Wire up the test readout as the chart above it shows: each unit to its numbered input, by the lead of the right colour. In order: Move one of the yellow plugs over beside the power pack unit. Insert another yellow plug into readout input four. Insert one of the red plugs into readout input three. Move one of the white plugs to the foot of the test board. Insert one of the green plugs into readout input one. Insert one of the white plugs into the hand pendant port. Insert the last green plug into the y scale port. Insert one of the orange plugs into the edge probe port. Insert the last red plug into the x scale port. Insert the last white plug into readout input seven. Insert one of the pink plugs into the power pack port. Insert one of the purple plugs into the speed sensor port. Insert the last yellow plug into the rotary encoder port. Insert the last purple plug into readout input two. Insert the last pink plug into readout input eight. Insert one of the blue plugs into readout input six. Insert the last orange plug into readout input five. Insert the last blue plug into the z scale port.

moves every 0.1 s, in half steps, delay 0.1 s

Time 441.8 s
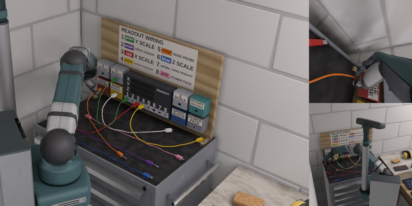C529 R449766753541590516449509585000t513529625i521545619m505540564e442681640

Rt503517496i500497497
Rt503519495i499496497
Rt504521494i499494496
Rt504522493i499491494
Rt504522492i500490494
Rt505523492
R498500504
R499500506
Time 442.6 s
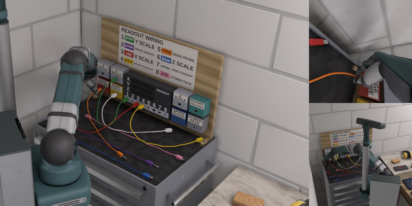C529 R449766752541590516449509585000t514533625i520546619m505540564e442681640

hold
R499498506
R501498508
R503498510
R502498512
R504498513
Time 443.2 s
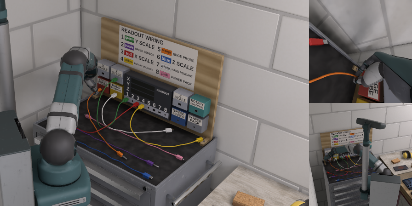C529 R450766753541590515449509585000t516532625i520545618m505540564e443682641

R506498515
R506498517t500504499i500495497
R508498517t500507498i500492495
R508498515t499511497i500491494
Rt500518495i500492494
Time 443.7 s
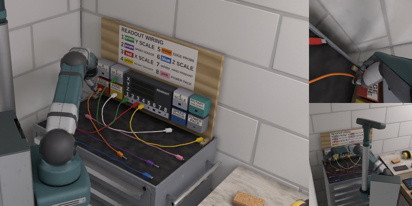C529 R450766754542590515449509586000t517528626i520542616m505540564e443683641

Rt499521494i499492494
Rt499522494
hold
hold
R503500508
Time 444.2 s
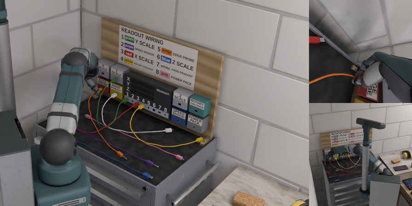C529 R451766754542590515449509586000t517529626i521542616m505540564e443683641

R505500511
R506500513
R506500513
R506500513
R506500513502500498500
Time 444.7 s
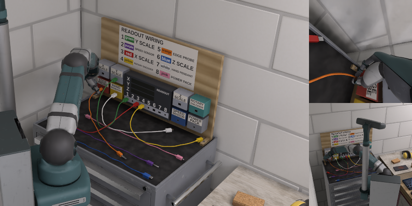C529 R451766755542590515449509586000t517529626i520542616m505540564e443685642

hold
hold
hold
R504498513
hold
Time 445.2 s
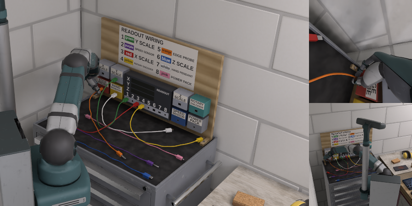C529 R452766756542589516449509586000t517529626i520542616m505540564e443685642

R506498515
R506498515
hold
hold
hold
R503498510
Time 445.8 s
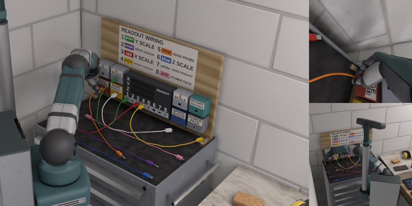C529 R452766756542589515449509586000t517529626i520542616m505540564e444686643

R499498506
R498498502
R496498500500498500500
R493498495
R493498495
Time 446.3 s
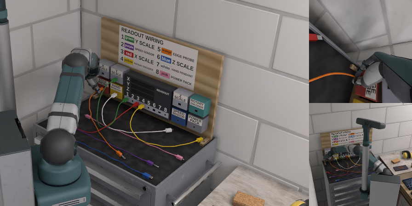C529 R451766755542589516449509585000t515530626i521542616m505540564e443684642

R493498495
hold
Rt500509498i499499500
R496498500t502513497i499498500
Rt503516496
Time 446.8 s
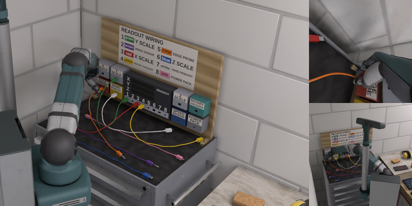C529 R451766755542589516449509585000t513530626i520543617m505540564e443683641

Rt505520494i500496499
Rt506522493i501495498
R494498499t507523492i501494496
R492498497
hold
hold
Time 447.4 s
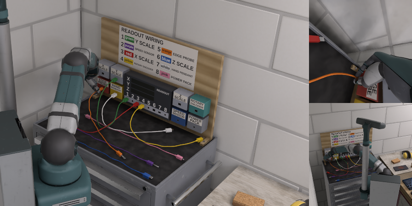C529 R451766755542589516449509585000t513532625i520543617m505540564e443683641

hold
Rt501489500i500503503
Rt500484501
Rt501480501i499504503
Rt499481499i500504502
Rt499484498i501502501
R504500500t499492499
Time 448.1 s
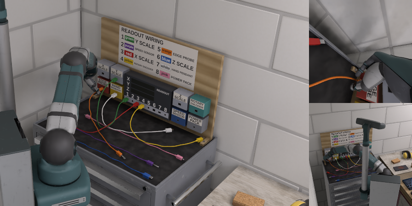C529 R449766755542589516448509585019t512509625i519548620m505540564e442683641

Rt500500499
Rt500504500
hold
Rt500502500
hold
R498500500
R496498500
R496488498
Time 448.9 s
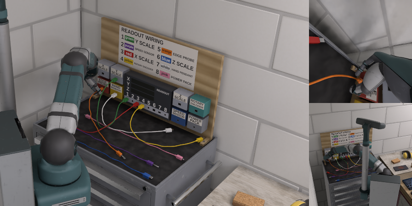C529 R450766755542589516448509585020t512508624i520548621m505540564e443683641

R493478495
R481474490500498500500
R469476486500494500500
R458486481500492498500
R452498478498490498500
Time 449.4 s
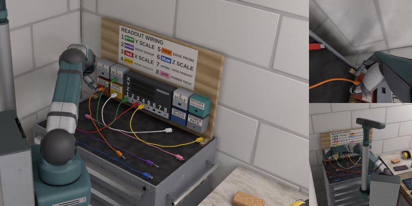C529 R445761752541589518446509584020t512508624i520548621m505540564e440677638

R451502476499488496500
R453502474499488496500
R453504472499488496500
R454506468498490498500
R456514466500490498500
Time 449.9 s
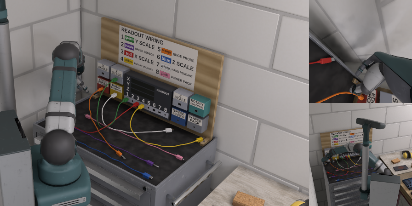C529 R432761745542588521437511577020t512508624i520548621m505540564e435671634

R460520467500490498500
R464528467498490498500
R465532470498490498500
R469536470500492498500
R473536472500492498500
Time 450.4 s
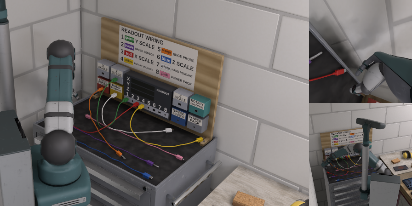C529 R422768737542587525431513571020t512508624i520548621m505540564e431669632

R479530477
R484524482498496500500
R491512491
hold
hold
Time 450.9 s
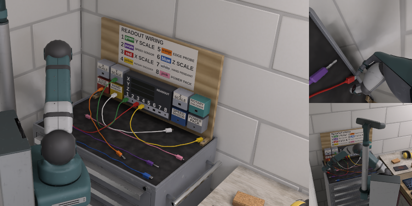C529 R418774732542587526428514568020t512508624i520548621m505540564e429669632

Ri500495497
hold
hold
hold
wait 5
R500500498499494496500
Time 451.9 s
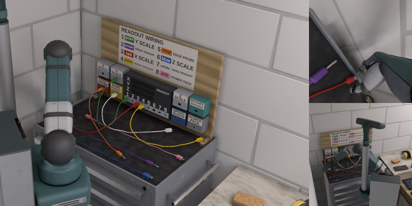C529 R418774732542587526428515568018t512508624i520543618m505540564e429669632

R498500498497488492500
R498500500494482485500
R498500500492476481500
R498500498492472481500
R499500496492472481500
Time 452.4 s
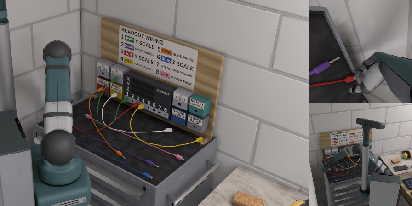C529 R418774732549582530420528553018t512508624i520543618m505540564e428670633

R498500498492472481500
R498502498490472483500
R498502498490472483500
R500502496492472483500
R500502496492472483500
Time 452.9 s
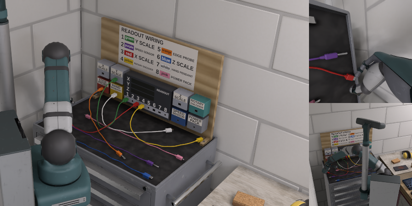C529 R417775732553576538415546528018t512508624i520543618m505540564e427672634

R500502496492470485500
R499504496492470485500
R499504496492470485500
R500502496490470485500
R500502496490470487500
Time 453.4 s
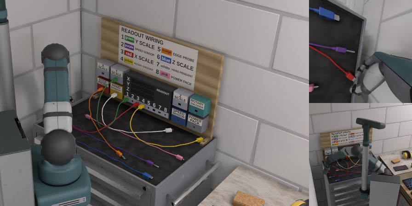C529 R417775731552571547419559499018t512508624i520543618m505540564e426674635

R500502496492470487500
R500502496492470487500
R502502498491470489500
R502502496491470489500
R502502496491468489500
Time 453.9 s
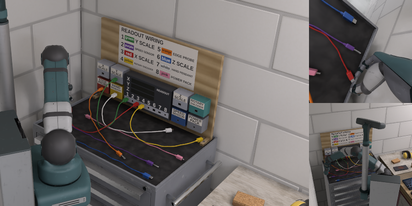C529 R417776730545570556431567472018t512508624i520543618m505540564e426676636

R502502496491468489500
R502502496491468491500
R502504496491468491500
R502504496493468491500
R504504497493468493500
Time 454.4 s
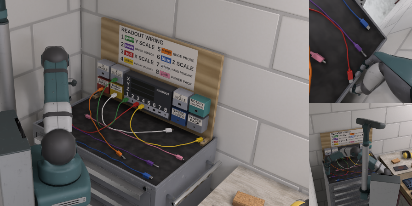C529 R417777730533571563450569449018t512508624i520543618m505540564e426678637

R504506497491468493500
R502508498491470493500
R502510498493476495500
R502510498494482497500
R502506498496490498500
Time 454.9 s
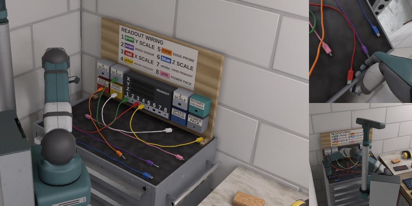C529 R417779729521574564468567433018t512508624i520543618m505540564e426680639

hold
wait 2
R500502500
R500506498
R504510499
R508510499
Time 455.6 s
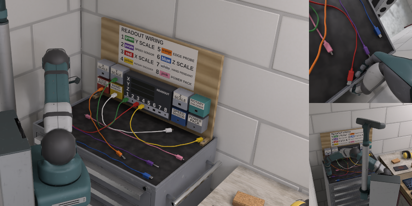C529 R417781729521574564470567432018t512508624i520543618m505540564e426681639

R512506501500502500500
R514502502500504500500
R516500504
R518500504500502500500
R518500502500504500500
